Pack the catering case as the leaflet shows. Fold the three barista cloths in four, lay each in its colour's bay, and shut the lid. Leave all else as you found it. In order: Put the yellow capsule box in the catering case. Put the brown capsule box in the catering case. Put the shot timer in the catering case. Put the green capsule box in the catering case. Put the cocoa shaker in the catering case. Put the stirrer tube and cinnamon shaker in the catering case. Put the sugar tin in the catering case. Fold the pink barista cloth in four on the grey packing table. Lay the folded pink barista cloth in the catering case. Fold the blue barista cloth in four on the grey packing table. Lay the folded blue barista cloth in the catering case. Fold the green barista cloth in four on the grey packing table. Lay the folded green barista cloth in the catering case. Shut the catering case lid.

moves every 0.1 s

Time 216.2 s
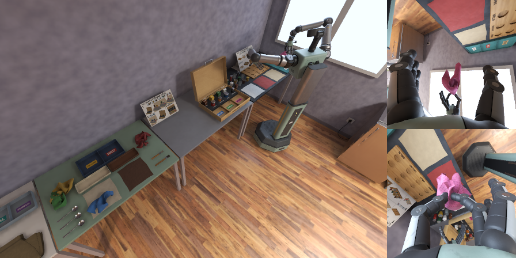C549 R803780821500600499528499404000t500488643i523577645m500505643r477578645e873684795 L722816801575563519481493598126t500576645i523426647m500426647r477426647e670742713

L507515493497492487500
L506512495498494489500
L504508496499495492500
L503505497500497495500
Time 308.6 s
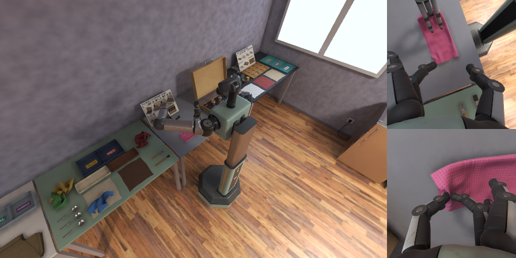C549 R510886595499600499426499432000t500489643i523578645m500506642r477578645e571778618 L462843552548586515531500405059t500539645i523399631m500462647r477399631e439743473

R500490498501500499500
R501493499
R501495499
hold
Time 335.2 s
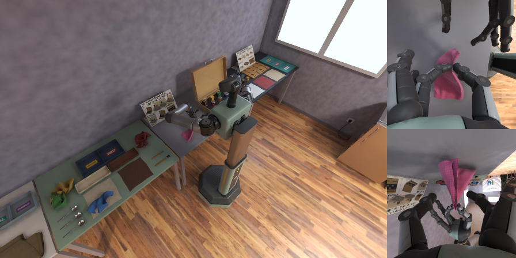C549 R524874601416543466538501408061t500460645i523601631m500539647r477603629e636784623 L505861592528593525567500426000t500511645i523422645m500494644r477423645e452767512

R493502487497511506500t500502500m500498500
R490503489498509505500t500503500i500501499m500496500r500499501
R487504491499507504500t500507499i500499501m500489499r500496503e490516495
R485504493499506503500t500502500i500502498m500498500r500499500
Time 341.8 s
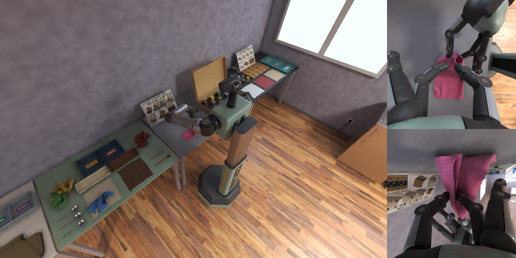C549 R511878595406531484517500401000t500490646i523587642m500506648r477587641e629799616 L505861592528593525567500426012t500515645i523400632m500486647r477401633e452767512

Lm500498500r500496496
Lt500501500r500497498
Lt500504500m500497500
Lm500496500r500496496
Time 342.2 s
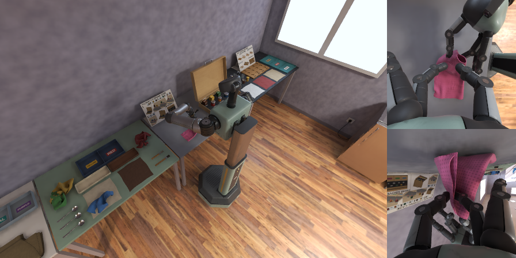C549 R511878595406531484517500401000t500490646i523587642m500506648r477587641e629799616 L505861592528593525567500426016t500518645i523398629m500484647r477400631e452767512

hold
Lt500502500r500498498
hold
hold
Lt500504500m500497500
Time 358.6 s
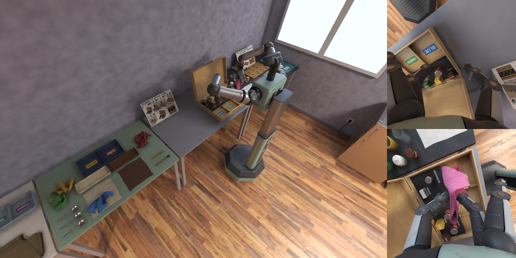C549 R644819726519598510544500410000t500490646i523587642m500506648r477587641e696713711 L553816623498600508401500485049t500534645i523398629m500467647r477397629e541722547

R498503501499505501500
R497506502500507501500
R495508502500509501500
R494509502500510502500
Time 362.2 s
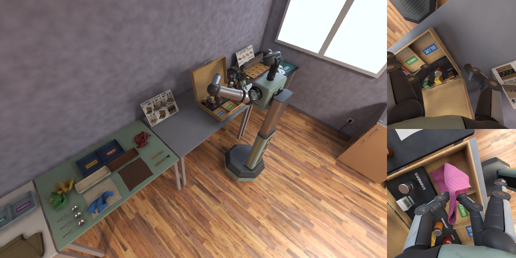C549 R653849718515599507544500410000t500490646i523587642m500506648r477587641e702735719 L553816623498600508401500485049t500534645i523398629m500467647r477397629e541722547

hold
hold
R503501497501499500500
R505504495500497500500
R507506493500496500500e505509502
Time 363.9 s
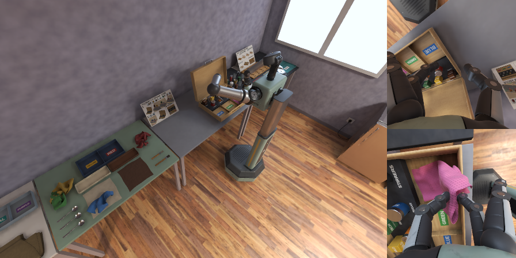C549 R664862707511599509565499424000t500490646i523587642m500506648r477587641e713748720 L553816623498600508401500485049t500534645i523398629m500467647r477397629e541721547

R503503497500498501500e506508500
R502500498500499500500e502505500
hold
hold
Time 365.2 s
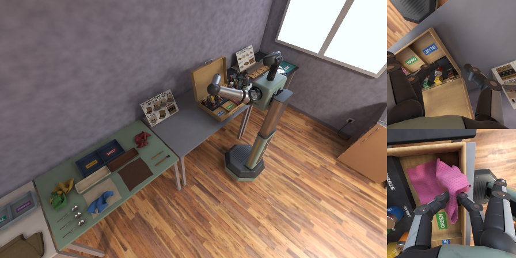C549 R662868710515599503567492426000t500490646i523587642m500506648r477587641e709753720 L553816623498600508401500485049t500534645i523398629m500467647r477397629e541722547

R494509507496500497500
R494509508496500497500
R494509508496500498500
R493509507496500498500
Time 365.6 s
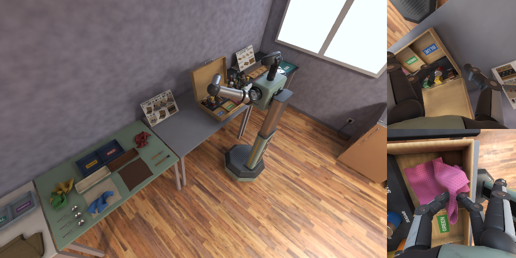C549 R659873713519598497566485427000t500490646i523587642m500506648r477587641e703756720 L553816623498600508401500485049t500534645i523398629m500467647r477397629e541722547

R493508508496500497500
R493507508496500497500
R493508508496500497500
R492508509496500497500
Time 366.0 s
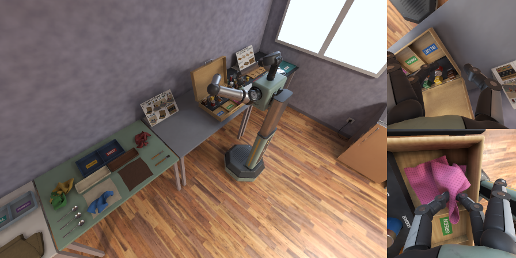C549 R656877716524597490565477428000t500490646i523587642m500506648r477587641e695759718 L553816623498600508401500485049t500534645i523398629m500467647r477397629e541722547

R492507509496500497500
R493507508497500497500
R493507507498500498500
R493507507498500499500
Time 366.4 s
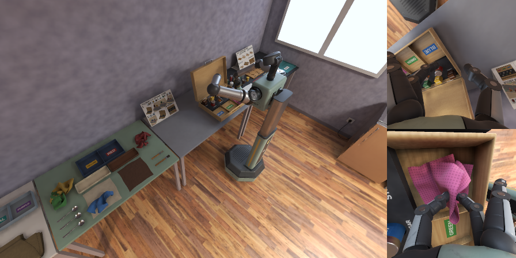C549 R652880720528595485564470429000t500490646i523587642m500506648r477587641e686763716 L553816623498600508401500485049t500534645i523398629m500467647r477397629e541722547

R494507507
R494507508
R493507509
R492507509
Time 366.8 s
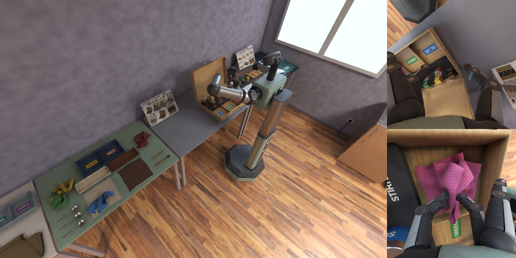C549 R649884724528595484564469429000t500490646i523587642m500506648r477587641e680767713 L553816623498600508401500485049t500534645i523398629m500467647r477397629e541722547

R493505507
R495504506
R498503504
R499502502
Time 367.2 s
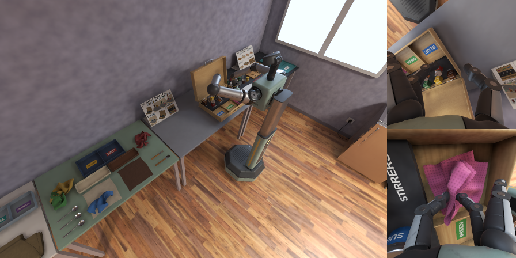C549 R646886727528595484564469429000t500490646i523587642m500506648r477587641e676769710 L552816623498600508401500485049t500534645i523398629m500467647r477397629e541722547

R500501500
hold
hold
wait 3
R501500500t500521488i500504497m500469480r500504497
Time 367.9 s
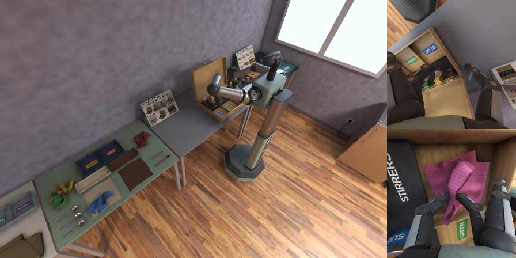C549 R646886727528595484564469429000t500490646i523587642m500506648r477587641e675770710 L553816623498600508401500485049t500534645i523398629m500467647r477397629e541722547

R501501500t500515493m500480489
R501502499t500503498i500510493m500497497r500511492
R501501499t500502499i500516487m500500499
R501501500t500499499m500503498
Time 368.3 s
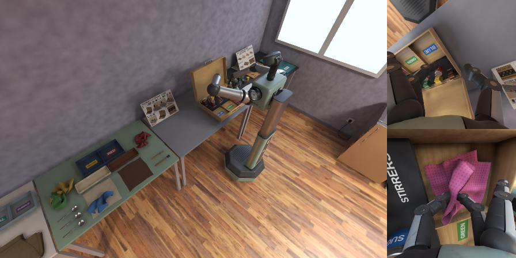C549 R645887727528595484564469429000t500490646i523593637m500508648r477593637e674771709 L553816623498600508401500485049t500534645i523398629m500467647r477397629e541722547

R500501500t500494499i500510492m500506498r500504497
Rt500490499m500510498r500504496
R501500499t500487499i500503498m500513499r500504496
Rt500488500i500503497m500512501
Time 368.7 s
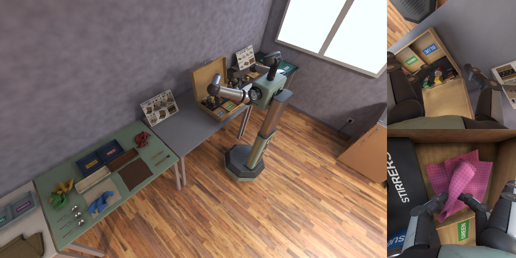C549 R645888728528595484564469429016t500483645i523601631m500516646r477597634e674771709 L553816623498600508401500485049t500534645i523398629m500467647r477397629e541722547

Rt500488500m500511501r500507494
Rt500491501m500508501
R502498499t500494500
R501495500r500502498
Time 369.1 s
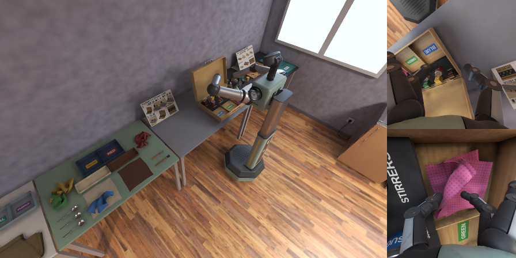C549 R645888728528595484564469429037t500472645i523602629m500527647r477603629e674771709 L553816623498600508401500485049t500534645i523398629m500467647r477397629e541722547

R501490500
R501484500t500499500
R501480500
R502480500
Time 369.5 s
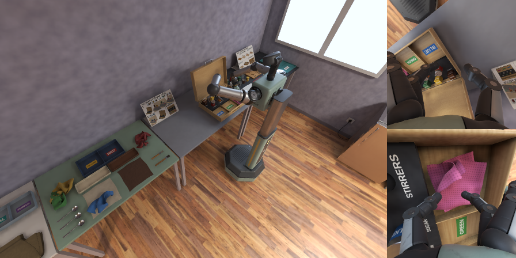C549 R645882728528595484564469429040t500471645i523603629m500528647r477602629e676767711 L553816623498600508401500485049t500534645i523398629m500467647r477397629e541722547

R503480501t500498500m500502500
R505481500502500503500t500497500m500503500
R508481499505500506500t500498500m500502500e529479513
R511481498507500507500t500496500m500504500
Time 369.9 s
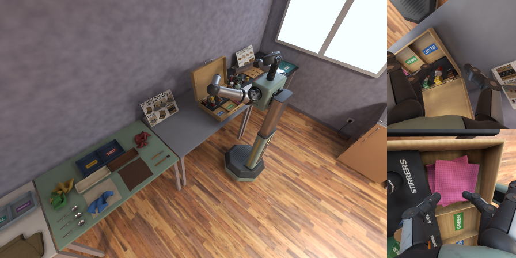C549 R647874728524596488565475428044t500469645i523603629m500530647r477603629e685759716 L552816623499600508401500485049t500534645i523398629m500467647r477397629e541721547

R511482497507501508500t500498500m500502500
R512482497507501508500t500495500m500505500
R512482497507500508500t500498500m500501500
R510484497506500507500t500495500m500504500
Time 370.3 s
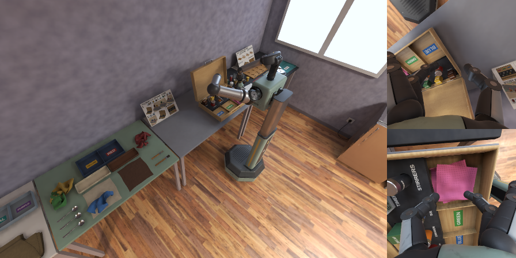C549 R651866728512599499567491426050t500466645i523603629m500533647r477603629e702752720 L553816623498600508401500485049t500534645i523398629m500467647r477397629e541721547

R509486498505500505500t500498500m500501500
R506489498503500504500t500495500m500505500
R504493498502500503500
hold
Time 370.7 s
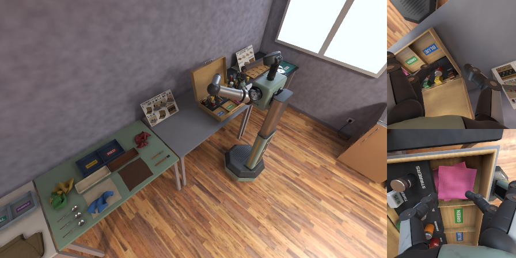C549 R654862727505600504567500426057t500462645i523603629m500536647r477603629e712749720 L553816623498600508401500485049t500534645i523398629m500467647r477397629e541721547

hold
hold
hold
R500495498500500501500t500499500m500501500 L501500500500503500500t500502500m500498500
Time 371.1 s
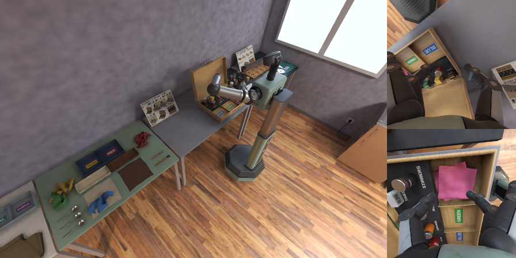C549 R654862727505600504567500426060t500461645i523603629m500538647r477603629e712749720 L553816623498600508401500485049t500534645i523398629m500467647r477397629e541721547

R498489496499500501500t500498500m500502500 L501501502500507500500m500499500
R495484493498500502500t500497500m500503500 L501501504501511500500t500504500m500496500
R493481491498500502500t500498500m500501500 L500502505501514500500t500502500m500499500
R492477491498500502500t500496500m500503500 L500502505501515500500t500504500m500496500
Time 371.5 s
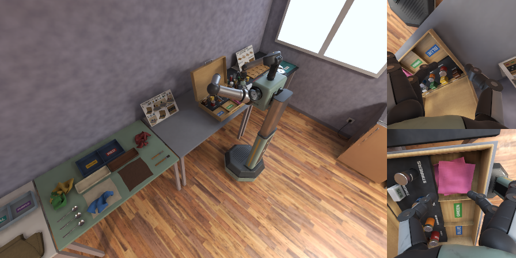C549 R652855725503600502567500426064t500459645i523603629m500540647r477603629e714746720 L553817625500600509400500501054t500536645i523398629m500465647r477397629e541722549

R492476492498500502500t500498500m500501500 L500502505501515499500t500501500m500499500
R492477492498500503500t500496500m500504500 L500501505501515499500t500505500m500495500
R492478491498500503500t500499500m500502500e500489499 L501501505501515500500t500501500m500499500
R492478490498500502500t500496500m500505500 L502501506501515500500t500505500m500496500
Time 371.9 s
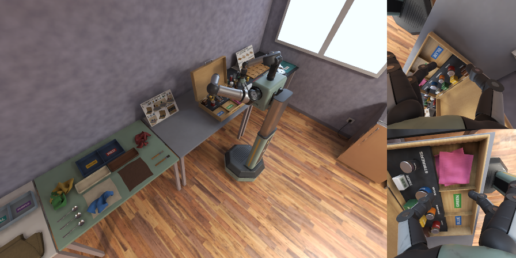C549 R648846722499600499567500426069t500456645i523603629m500542647r477603629e715742720 L552818627503599510403501524060t500539645i523398629m500462647r477397629e541722550

R492477490498500502500t500499500m500501500 L501501506501515500500t500502500m500499500
R492477491497500502500t500495500m500504500 L501502506501515500500t500505500m500496500
R492478493497500502500t500498500m500501500 L501502505501515500500t500501500m500499500
R492477493498500503500t500495500m500504500 L501501506501515500500t500504500m500495500e502497509
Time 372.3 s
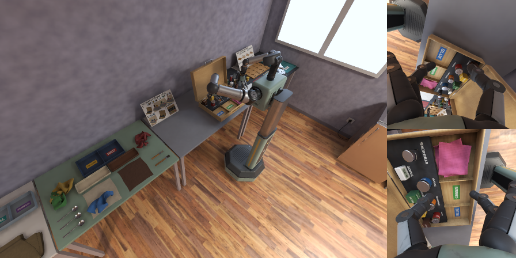C549 R644836718495600496567500426075t500453645i523603629m500545647r477603629e716738719 L552819630506599510411500546065t500542645i523398629m500460647r477397629e541722553

R492477492498500503500t500499500m500501500 L501501506501515499500t500501500m500498500e502496510
R493477492498500502500t500496500m500504500 L501501506501515499500t500505500m500495500
R493478492498500502500t500499500m500501500 L501501505501514500500t500502500m500499500
R493480492498500502500t500495500m500505500 L501502504501513500500t500505500m500496500
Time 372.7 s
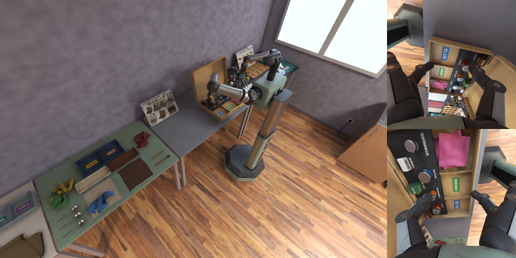C549 R640826715492599493567500426080t500451645i523603629m500548647r477603629e717735719 L553820633509599510424500565071t500545645i523398629m500456647r477397629e541721557

R495483493498500502500t500499500m500501500 L501501504501511500500t500502500m500499500
R496488494t500496500m500504500 L501501503501508500500t500505500m500495500
R498492496499500501500t500496500m500503500 L501500502500505500500t500507500m500493500
L501499500500502500500t500508500m500492500
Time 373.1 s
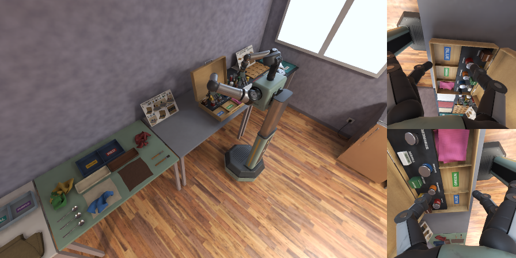C549 R638821712490599491567500426086t500448645i523603629m500551647r477603629e717733718 L553820635510599509433500574079t500549645i523398629m500452647r477397629e541721559

Rm500502500
R501499499
hold
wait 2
L500500499
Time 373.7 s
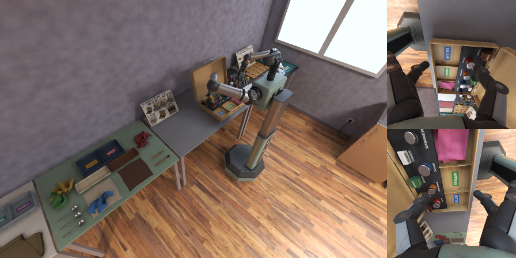C549 R638820712489599490567500426090t500445645i523603629m500553647r477603629e718733718 L553820635510599509433500574090t500555645i523398629m500447647r477397629e541721559

hold
L500500498
L500499498
hold
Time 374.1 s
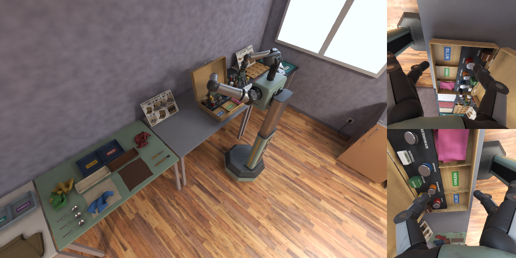C549 R638820712489599490567500426090t500445645i523603629m500553647r477603629e718733718 L552820635510599509433500574090t500555645i523398629m500447647r477397629e541721558

hold
B500502500
B500505500
B500511500
B499517500
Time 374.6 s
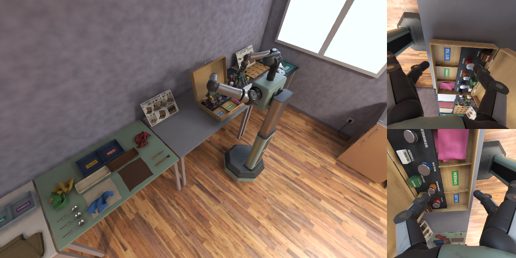C549 R637821711489599490567500426090t500445645i523603629m500553647r477603629e716733717 L551820634510599509433500574090t500555645i523398629m500447647r477397629e540721557

B499523499
B499529499
B499534499
B499539499
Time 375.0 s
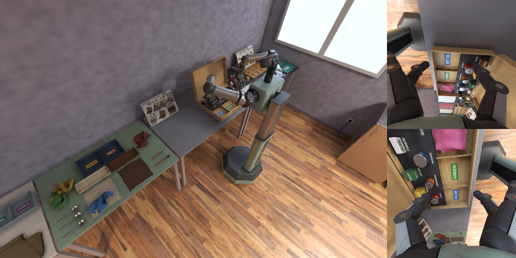C549 R628820702489599490567500426090t500445645i523603629m500553647r477603629e707733708 L542820625510599509433500574090t500555645i523398629m500447647r477397629e531721548

B499543499
B499547499
B499552499
B499557499
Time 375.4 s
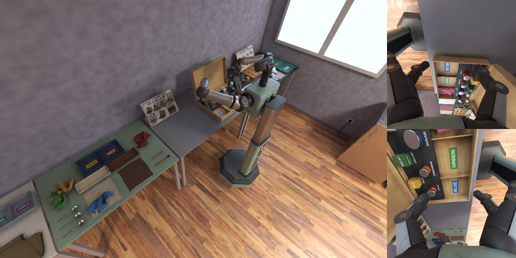C549 R614821689489599490566500425090t500445645i523603629m500553647r477603629e693733694 L528820612510599509433500575090t500555645i523398629m500447647r477397629e516721535

B499560498
B498562498
B498564499
B498567499
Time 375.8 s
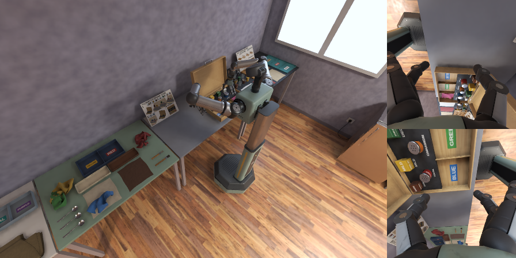C549 R594820669489599490566500425090t500445645i523603629m500553647r477603629e674733675 L508820593510599509434500575090t500555645i523398629m500447647r477397629e496721516

B498569498
B498571498
B499571498
B499572498
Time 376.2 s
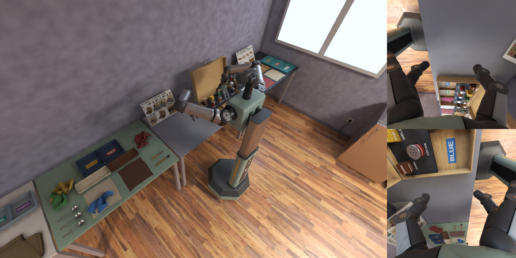C549 R573820649489599491566500425090t500445645i523603629m500553647r477603629e652733653 L486820572510599509434500575090t500555645i523398629m500447647r477397629e474721496

B498572498
B498571499
B498570499
L501499499 B498567498
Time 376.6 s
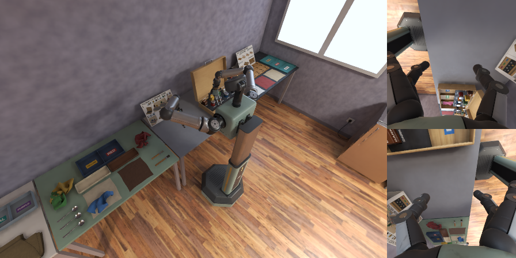C549 R550820627489599491565500424090t500445645i523603629m500553647r477603629e630733632 L463820551511599509435500576090t500555645i523398629m500447647r477397629e451721475

B498567498
B499563498
B499560499
B498558499
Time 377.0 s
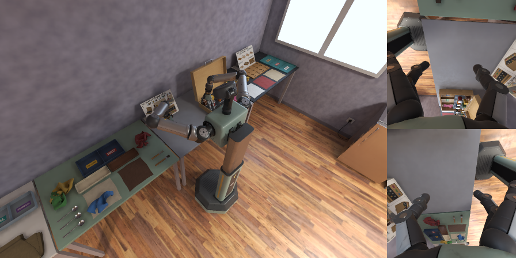C549 R530820608489599491565500424090t500445645i523603629m500553647r477603629e610733612 L442820533511599509435500576090t500555645i523398629m500447647r477397629e430721457

B498553499
B499549499
B499545499
B499541499
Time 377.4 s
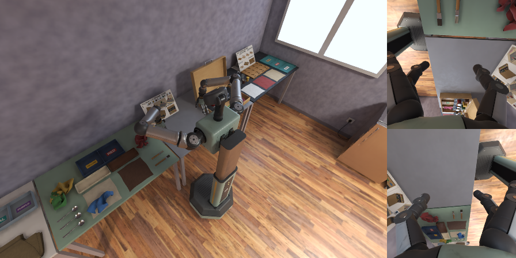C549 R514820593489599491565500424090t500445645i523603629m500553647r477603629e594733597 L426820518511599509435500576090t500555645i523398629m500447647r477397629e413721442

B499536499
B499530499
B499524499
B500519499
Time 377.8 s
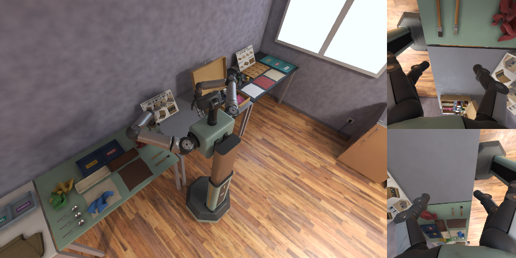C549 R504820584489599491564500424090t500445645i523603629m500553647r477603629e584733588 L416820509511599509435500576090t500555645i523398629m500447647r477397629e403721434

B500513500
B500507500
B500503500
B500504500
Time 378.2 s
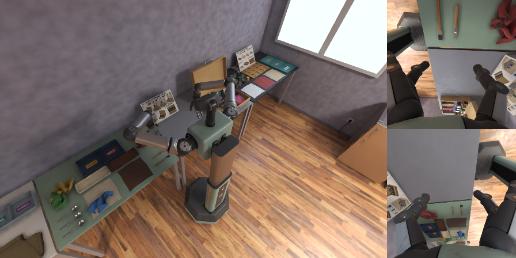C549 R502820582489599491564500423090t500445645i523603629m500553647r477603629e582733585 L414820507511599509435500576090t500555645i523398629m500447647r477397629e400721431

B500509500
B499515500
B499521500
B499527500
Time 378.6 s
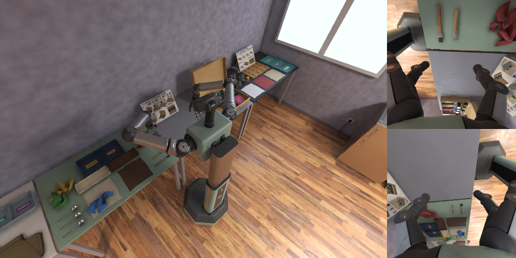C549 R498821578489599490564500423090t500445645i523603629m500553647r477603629e577733581 L410820504510599509435500576090t500555645i523398629m500447647r477397629e396721427

B500531500
B499536500
B499540500
B499545500
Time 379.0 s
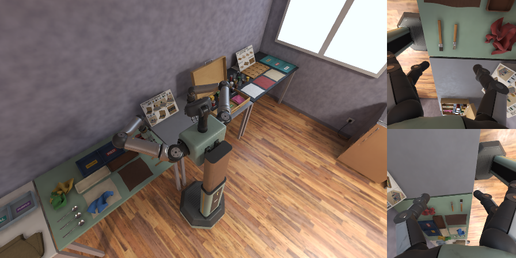C549 R486821568489599491564500424090t500445645i523603629m500553647r477603629e566733571 L398820493510599509435500576090t500555645i523398629m500447647r477397629e384721417

B499549500
B499554500
B499557500
B498560500
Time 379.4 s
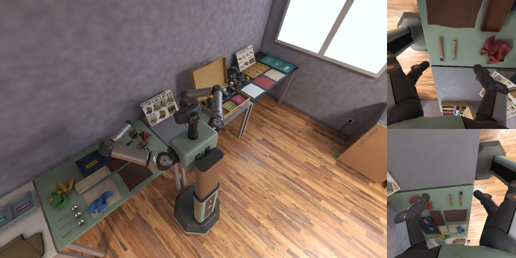C549 R469820552489599491564500423090t500445645i523603629m500553647r477603629e548733555 L381820477510599509435500576090t500555645i523398629m500447647r477397629e367721401

B498563500
B499565500
B499567500
B498569501
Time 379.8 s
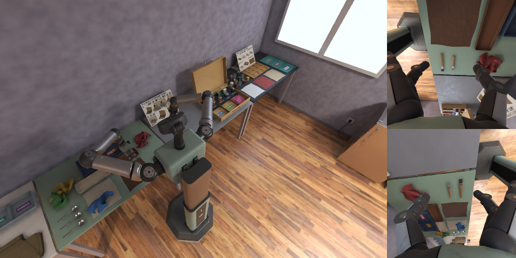C549 R448820533489599491564500423090t500445645i523603629m500553647r477603629e527733536 L360820458510599509435500576090t500555645i523398629m500447647r477397629e346721382

B498570501
B498571500
B498571500
B498571500
